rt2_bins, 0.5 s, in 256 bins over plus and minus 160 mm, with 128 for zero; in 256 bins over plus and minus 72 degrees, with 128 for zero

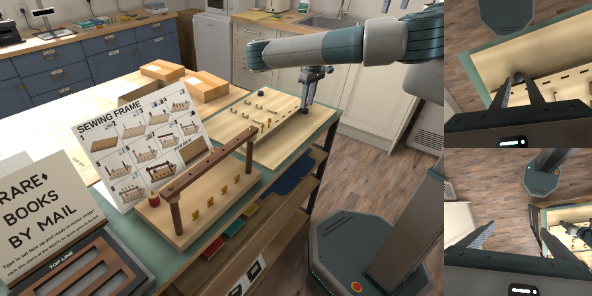R 438 -280 430, 0 0 -100, 0 100 0, 128. L 489 96 58, 0 0 -100, -11 99 0, 39. Base. Camera -259 1015 679, 67 -41 -62, -53 -85 -2

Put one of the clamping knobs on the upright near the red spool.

0 128 128 128 128 128 128 0 129 128 124 128 128 128 177 128 128 128
